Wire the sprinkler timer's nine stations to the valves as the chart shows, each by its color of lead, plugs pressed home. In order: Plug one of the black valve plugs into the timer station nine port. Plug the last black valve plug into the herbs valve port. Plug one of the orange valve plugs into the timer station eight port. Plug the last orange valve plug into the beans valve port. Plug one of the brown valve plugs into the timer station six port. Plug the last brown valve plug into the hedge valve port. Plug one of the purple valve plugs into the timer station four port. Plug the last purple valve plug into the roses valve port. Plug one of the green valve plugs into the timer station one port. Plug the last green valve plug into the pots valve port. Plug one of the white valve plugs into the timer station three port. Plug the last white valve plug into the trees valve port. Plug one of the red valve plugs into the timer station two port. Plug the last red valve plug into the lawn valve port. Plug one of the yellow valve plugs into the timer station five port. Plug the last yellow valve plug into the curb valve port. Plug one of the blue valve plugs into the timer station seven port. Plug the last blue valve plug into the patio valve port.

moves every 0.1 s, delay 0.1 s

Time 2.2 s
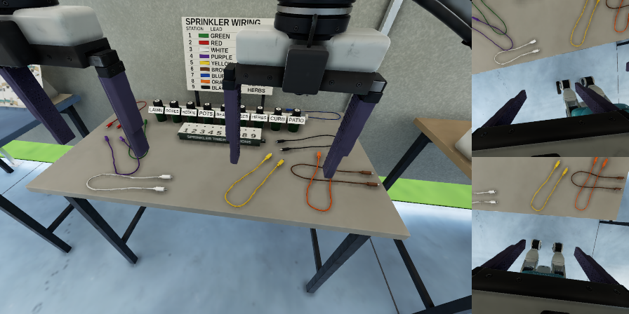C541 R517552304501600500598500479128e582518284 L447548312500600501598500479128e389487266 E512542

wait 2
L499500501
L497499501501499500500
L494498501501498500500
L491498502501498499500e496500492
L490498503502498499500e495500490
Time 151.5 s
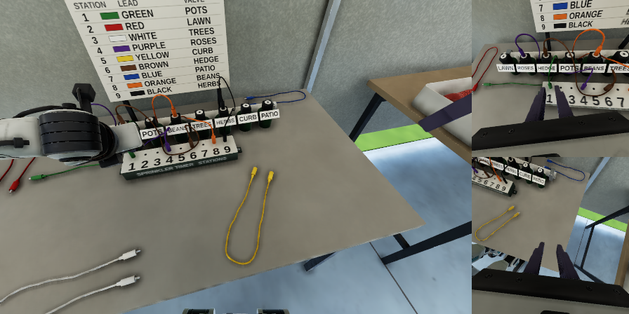C549 R592558321485594532590500543032e637527242 L426595338475577558592501539023e376530270 E500550

L494470488482523496500e487491472
L482477493481523497508e491495479
L470485497481523499500e495497487
L461491499482523501500e498499495
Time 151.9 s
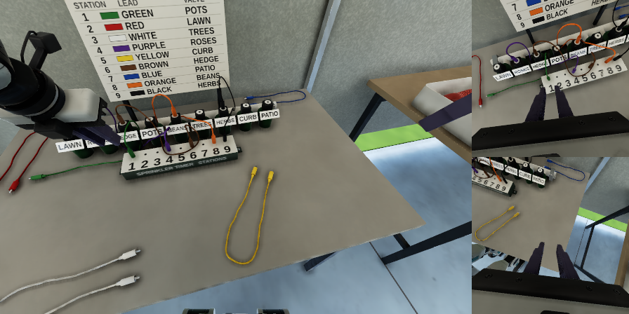C549 R592558321485594532590500543032e637527242 L423581333497592539600501505023e370525258 E500550

L457494499482523502500e503497506
L455496499482523504500e507494514
L455496500482523507500e511493521
L455496500483523509500e513492523
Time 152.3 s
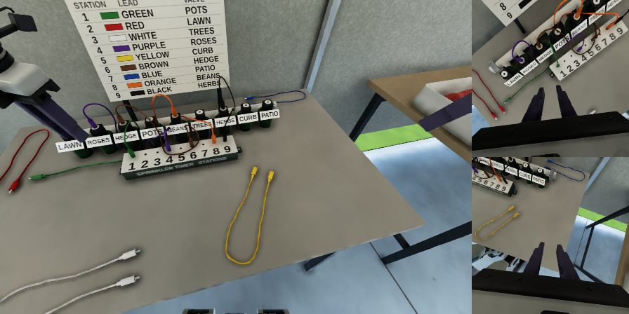C549 R592558321485594532590500543032e637527242 L405578333504599512595500470031e370524258 E500550

L454497501484523511500e515491524
L454497502485524512500e516492523
L455498502486524513500e516493523
L459504502487523515500
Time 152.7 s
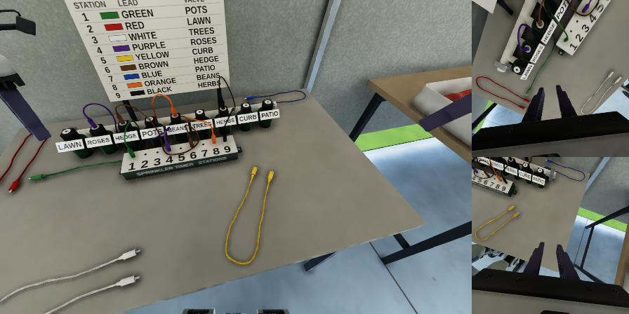C549 R592558321485594532590500543032e637527242 L388576333494599490582500442031e377520269 E500550

L464511502488523517500
L470520502490524518500
L477530503491524518500
L482536503492523518500
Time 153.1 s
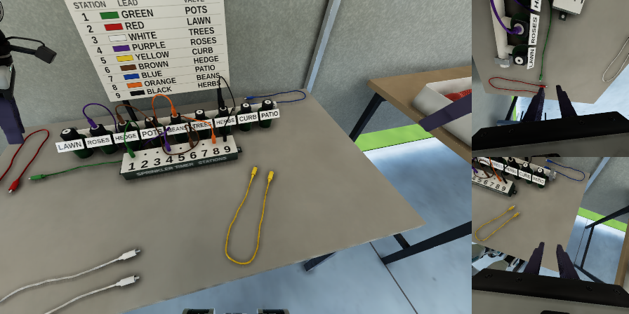C549 R592558321485594532590500543032e637527242 L370581334464591478552500415031e381521275 E500550

L485539503494522517500e500512503
L487540502496519514500e499511501
L489540501497515511500
L490536500499510507500
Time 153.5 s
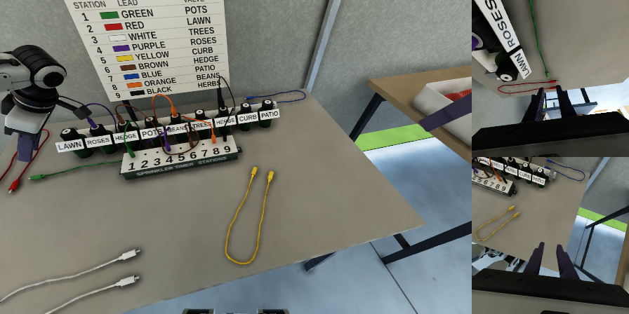C549 R592558321485594532590500543032e637527242 L363598335437576486522500402031e381526276 E500550

L491530500500505503500
L492521499
L494513500
L496507500
